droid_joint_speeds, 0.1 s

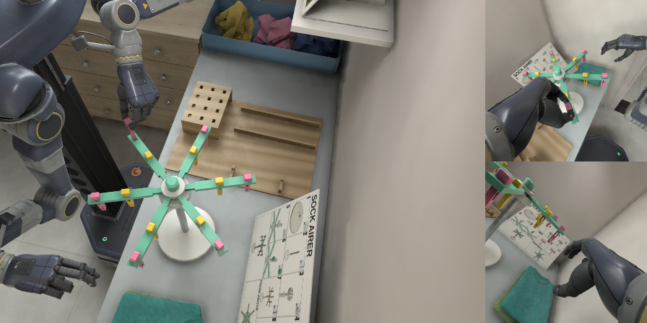R joints 105 19 -10 109 86 -108 -64, 254 -476 1055, 59 -2 -81, 80 21 57, 70, tips 15 4 125, 24 89 126, 6 89 125, -10 40 66, -21 39 60. L joints 10 106 -69 123 81 -74 92, 245 -116 1173, -23 -30 -93, -81 58 2, 7, tips 15 -31 125, 15 -62 125, 7 -45 65, -10 -42 58, -21 -41 52. Torso joints 630. Base. Camera 623 -575 1893, -10 50 -86, 97 25 3

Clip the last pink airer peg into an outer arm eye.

[0.00, 0.00, 0.00, 0.00, 0.00, 0.00, 0.00, 0.26, 0.000, 0.000, 0.000, 0.000, 0.000, 0.000, 0.000, 0.000, 0.000, 0.000, 0.000, 0.000, 0.000, 0.000, 0.000, -0.01, -0.03, -0.06, 0.03, -0.06, 0.02, 0.03, 1.00, 0.000, 0.000, 0.000, 0.000, 0.000, 0.000, 0.000, 0.000, 0.000, 0.000, 0.000, 0.000, 0.000, 0.000, 0.000, 0.000, 0.000, 0.000, 0.00]
